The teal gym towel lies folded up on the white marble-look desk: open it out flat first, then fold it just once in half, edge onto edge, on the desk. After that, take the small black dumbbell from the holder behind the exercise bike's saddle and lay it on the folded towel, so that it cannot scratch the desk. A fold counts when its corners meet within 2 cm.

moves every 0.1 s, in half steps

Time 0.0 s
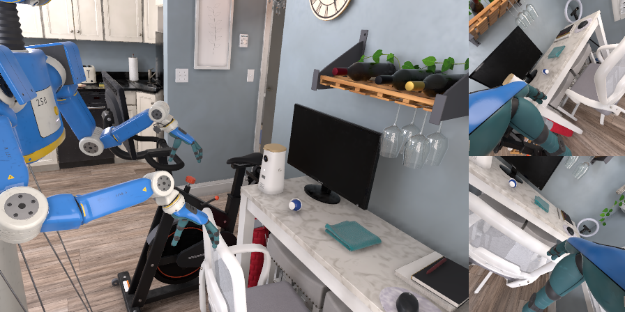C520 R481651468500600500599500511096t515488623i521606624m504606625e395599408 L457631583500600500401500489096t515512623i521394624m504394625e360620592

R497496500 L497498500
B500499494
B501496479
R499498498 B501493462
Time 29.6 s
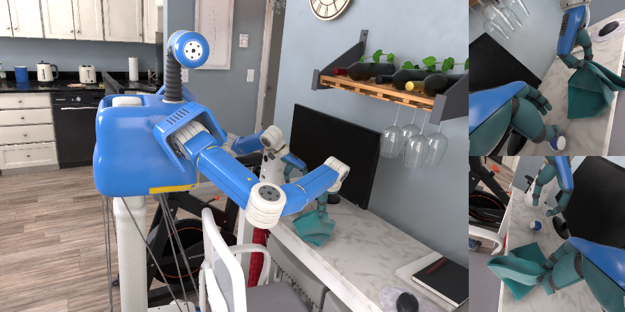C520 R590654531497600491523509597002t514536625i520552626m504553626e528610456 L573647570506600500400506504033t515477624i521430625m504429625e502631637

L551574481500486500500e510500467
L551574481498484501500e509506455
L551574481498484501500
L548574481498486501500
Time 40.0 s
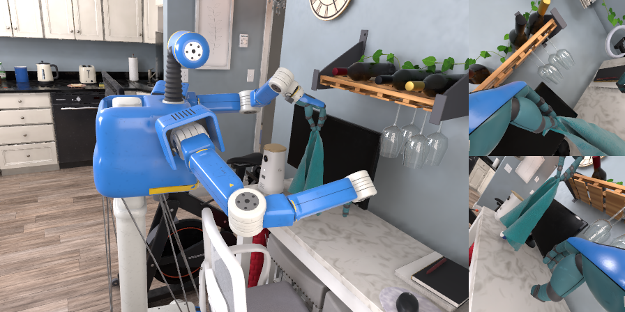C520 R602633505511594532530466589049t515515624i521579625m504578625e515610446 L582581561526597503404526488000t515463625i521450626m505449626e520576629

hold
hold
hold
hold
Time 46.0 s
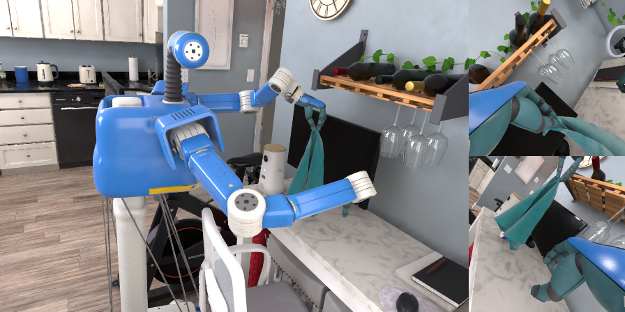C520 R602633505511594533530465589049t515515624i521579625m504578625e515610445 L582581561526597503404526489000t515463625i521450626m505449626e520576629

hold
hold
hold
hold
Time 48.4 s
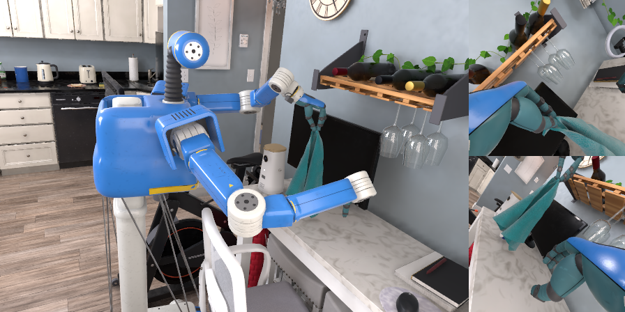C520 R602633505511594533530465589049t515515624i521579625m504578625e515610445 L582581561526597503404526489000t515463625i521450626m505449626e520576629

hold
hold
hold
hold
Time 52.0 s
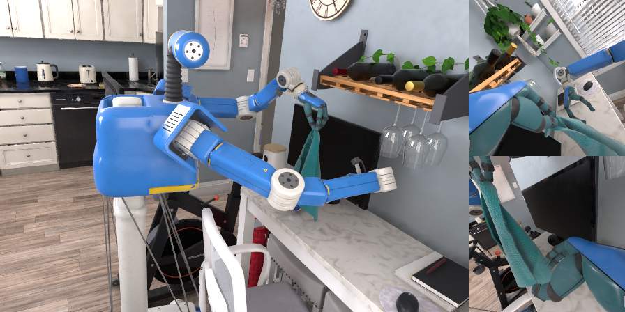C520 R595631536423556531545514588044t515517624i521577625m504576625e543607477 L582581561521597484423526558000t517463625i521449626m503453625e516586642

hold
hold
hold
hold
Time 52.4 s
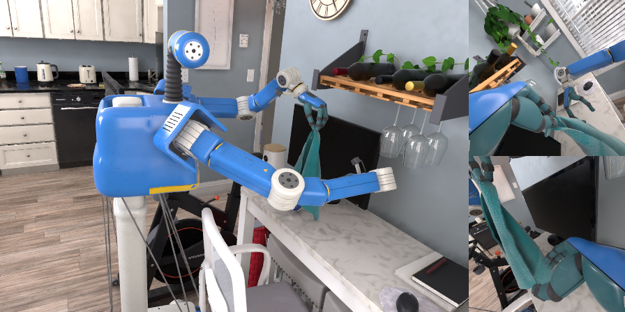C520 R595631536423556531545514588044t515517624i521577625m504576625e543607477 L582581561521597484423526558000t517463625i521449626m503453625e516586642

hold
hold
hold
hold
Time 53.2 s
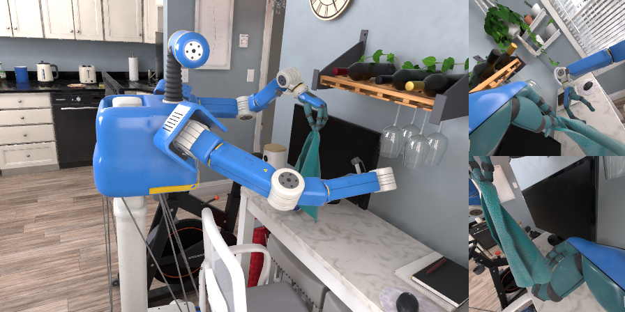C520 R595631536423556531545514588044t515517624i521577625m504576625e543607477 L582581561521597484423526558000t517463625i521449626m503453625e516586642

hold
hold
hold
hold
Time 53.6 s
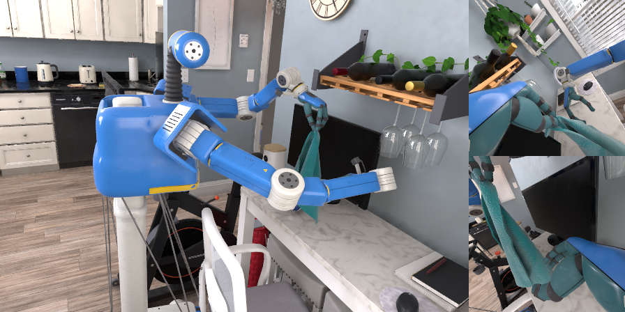C520 R595631536423556531545514588044t515517624i521577625m504576625e543607477 L582581561521597484423526558000t517463625i521449626m503453625e516586642

hold
hold
hold
hold
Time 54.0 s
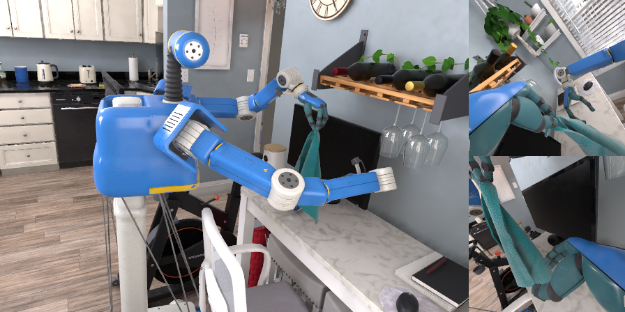C520 R595631536423556531545514588044t515517624i521577625m504576625e543607477 L582581561521597484423526558000t517463625i521449626m503453625e516586642

hold
hold
hold
hold
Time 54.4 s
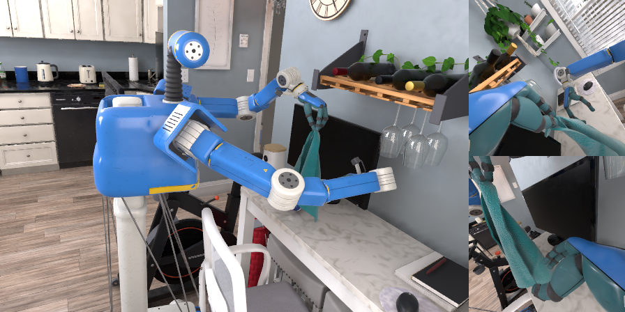C520 R595631536423556531545514588044t515517624i521577625m504576625e543607477 L582581561521597484423526558000t517463625i521449626m503453625e516586642

hold
hold
hold
hold
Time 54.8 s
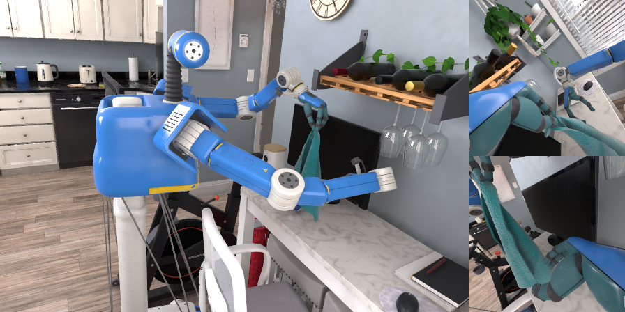C520 R595631536423556531545514588044t515517624i521577625m504576625e543607477 L582581561521597484423526558000t517463625i521449626m503453625e516586642

hold
hold
hold
hold
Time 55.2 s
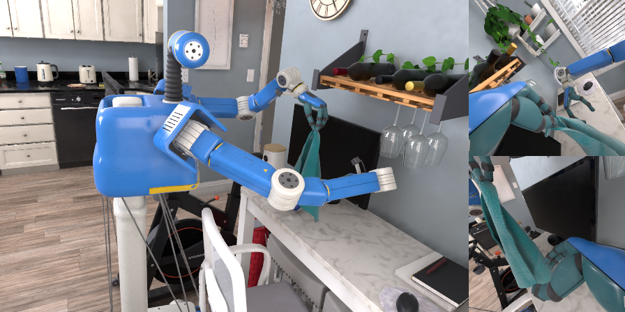C520 R595631536423556531545514588044t515517624i521577625m504576625e543607477 L582581561521597484423526558000t517463625i521449626m503453625e516586642

hold
hold
hold
hold
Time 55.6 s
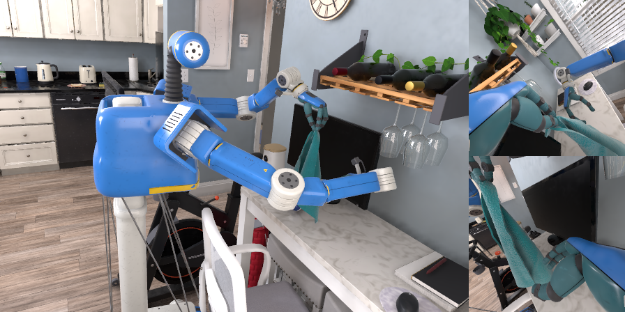C520 R595631536423556531545514588044t515517624i521577625m504576625e543607477 L582581561521597484423526558000t517463625i521449626m503453625e516586642

hold
hold
hold
hold
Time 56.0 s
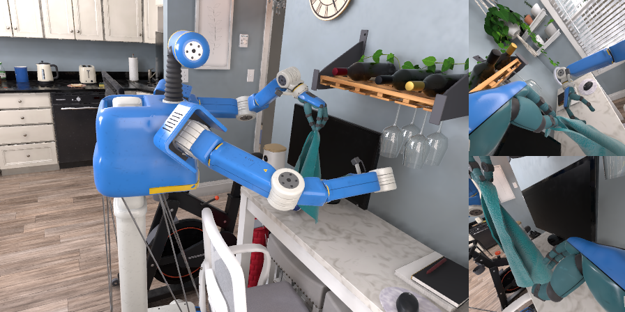C520 R595631536423556531545514588044t515517624i521577625m504576625e543607477 L582581561521597484423526558000t517463625i521449626m503453625e516586642

hold
R494498502t500501500i500499500m500499500
R489504509500498500500t500505500i500495500m500496500
R481512515500494500500
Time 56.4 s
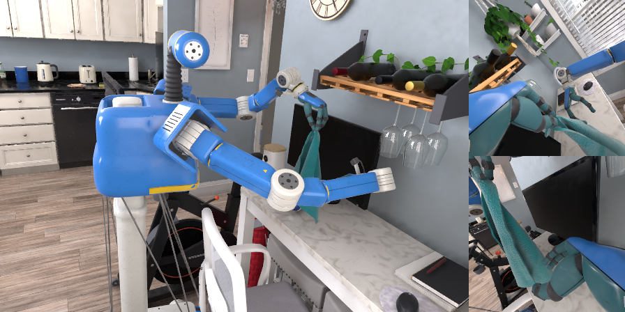C520 R594632536423556530544514589039t515520624i521574625m504574625e543607477 L582581561521597484423526558000t517462625i521449626m503453625e516586642

R473522524500488500500i500496500m500496500
R466530528500486500500i500499500m500499500
R464530528500488500500t500509499i500494499m500497500
R464526522500490500500t500502500i500498500m500499500
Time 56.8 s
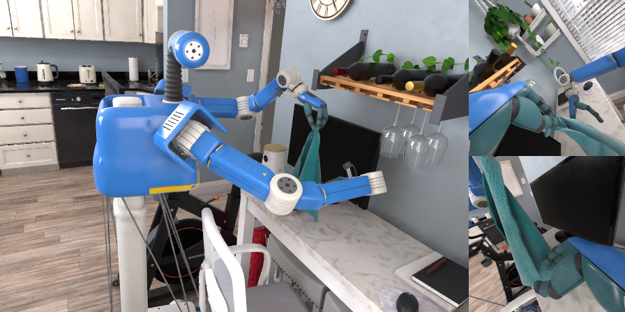C520 R588638541420555523536514592029t515526624i521569625m504571625e542612479 L582581561521597484423526558000t517462625i521449626m503453625e516586642

R465522517t501509498i500493499m500496499e492514493
R466518511t500496501i500503501m500500501
R466518508m500501501
R466516508i500504501
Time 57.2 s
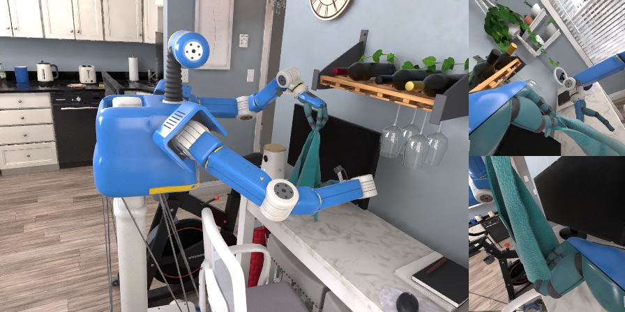C520 R581643544420555522535514593031t515524624i521570626m504570626e539615475 L582581561521597484423526558000t517462625i521449626m503453625e516586642

R473514508m500501500
R479508506
R488502504
hold
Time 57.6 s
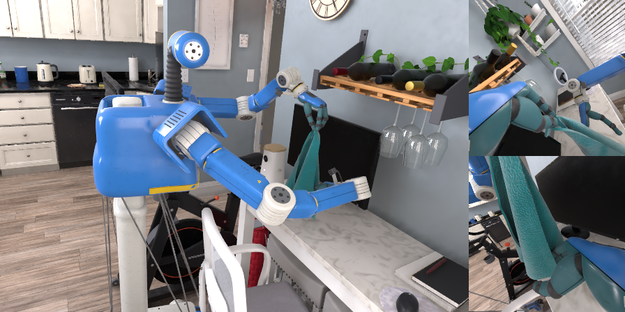C520 R578645544420555522535514593033t515523624i521571626m504571626e537617473 L582581561521597484423526558000t517462625i521449626m503453625e516586642

hold
hold
hold
hold
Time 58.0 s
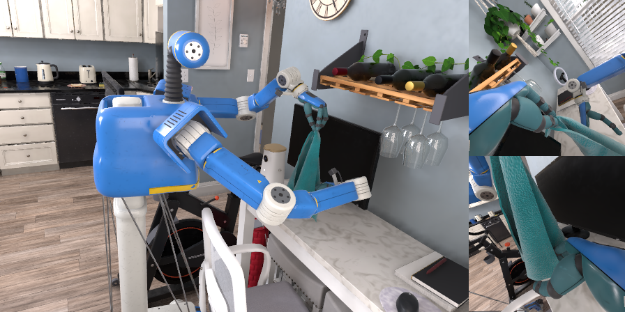C520 R578645544420555522535514593033t515523624i521571626m504571626e537617473 L582581561521597484423526558000t517462625i521449626m503453625e516586642

hold
hold
hold
hold
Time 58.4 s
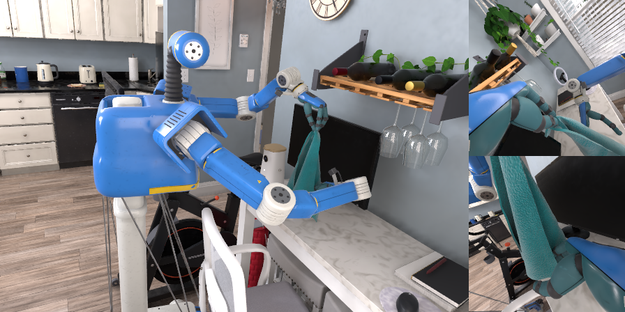C520 R578645544420555522535514593033t515523624i521571626m504571626e537617473 L582581561521597484423526558000t517462625i521449626m503453625e516586642

hold
hold
hold
hold
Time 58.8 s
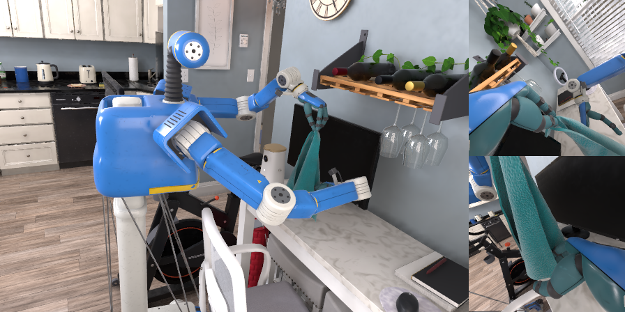C520 R578645544420555522535514593033t515523624i521571626m504571626e537617473 L582581561521597484423526558000t517462625i521449626m503453625e516586642

hold
hold
hold
hold
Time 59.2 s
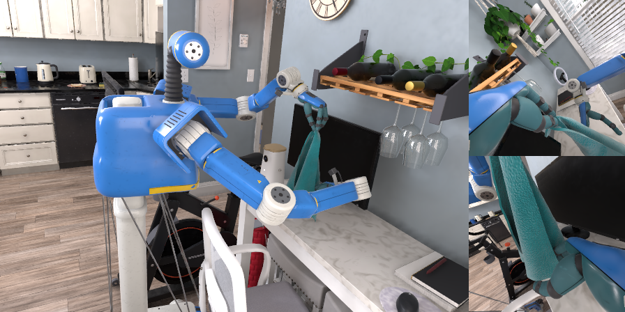C520 R578645544420555522535514593033t515523624i521571626m504571626e537617473 L582581561521597484423526558000t517462625i521449626m503453625e516586642

hold
hold
hold
hold
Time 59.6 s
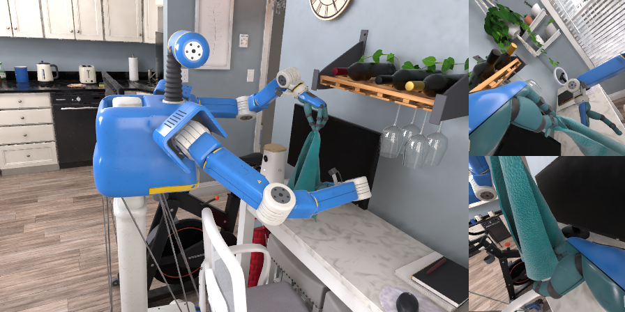C520 R578645544420555522535514593033t515523624i521571626m504571626e537617473 L582581561521597484423526558000t517462625i521449626m503453625e516586642

hold
hold
hold
hold
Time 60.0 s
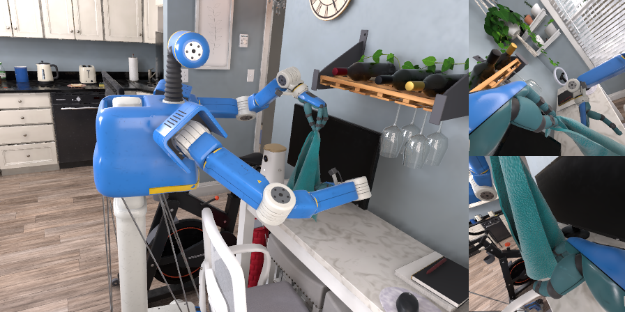C520 R578645544420555522535514593033t515523624i521571626m504571626e537617473 L582581561521597484423526558000t517462625i521449626m503453625e516586642

hold
hold
Rt500502500i500498500m500498500
R497498502t500506500i500494500m500495500
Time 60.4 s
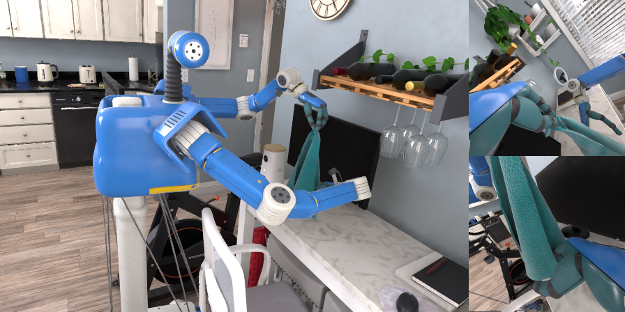C520 R578645544420555522535514593031t515523625i521570626m504570626e537617473 L582581561521597484423526558000t517462625i521449626m503453625e516586642

R500498503i500494500m500495500
Rt500505500i500494500m500494500
R500496503t500505500i500494500m500494500
R498496504i500494500m500494500
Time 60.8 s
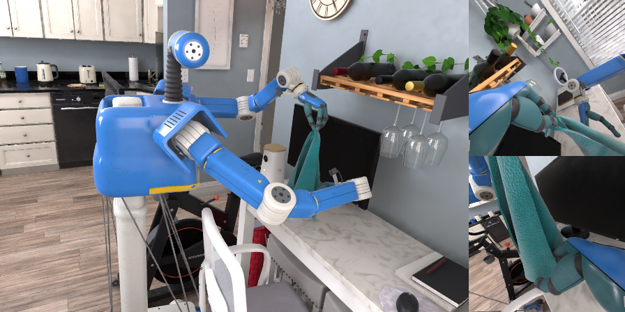C520 R579645545420555522535514593017t516530625i521562626m504562626e537617474 L582581561521597484423526558000t517462625i521449626m503453625e516586642

R498496504t500504500i500493500m500494500
R500496503t500505500i500493500m500494500
R500496503t500505500i500493500m500494500
Rt500505500i500493500m500494500
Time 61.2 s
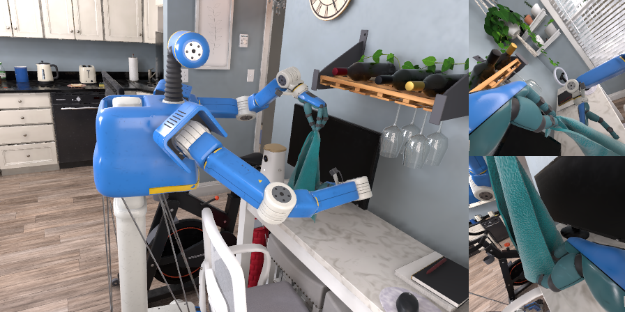C520 R579645545420555522535514593004t516536625i521554626m504555626e538617474 L582581561521597484423526558000t517462625i521449626m503453625e516586642

Rt499505500i500493499m500494500
Rt499505500i500493498m500494500
Rt499507499m500494499
Rt500507499i500497499m500498499
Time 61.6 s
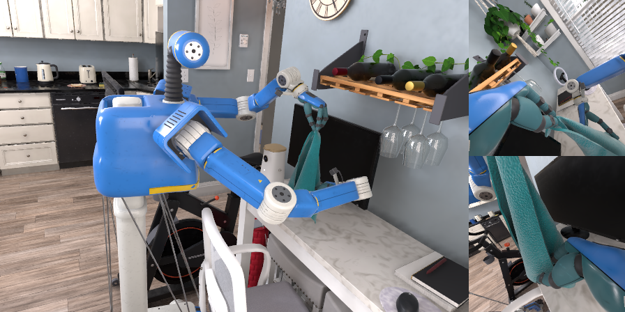C520 R579645545420555522535514593000t515537626i522551626m504550626e538617474 L582581561521597484423526558000t517462625i521449626m503453624e516586642

R496496498t501515495i498490496m500495497
R498488484500504493500t503526490i497483493m501492495
R501478469499508486500t504533485i497478490m501489494
R502472460498510481500
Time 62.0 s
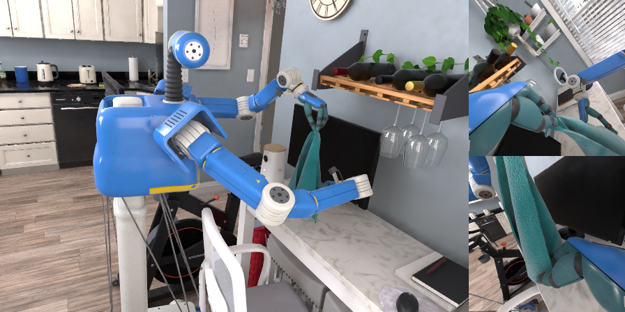C520 R580643541424561525539512591000t515538625i522549625m504548625e536616470 L582582561521597484423526558000t517462625i521449626m503453624e516586642

R503470458498510481500
R501472459498510481500t504533485
R502474463498510484500
R501484479500506490500
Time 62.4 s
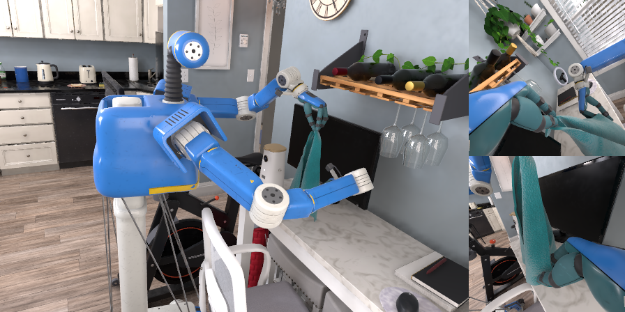C520 R582638533434570529547508588000t515538625i521549625m503548625e531612461 L582581561521597484423526558000t517462625i521449626m503453624e516586642

R498492494499502496500
hold
hold
hold
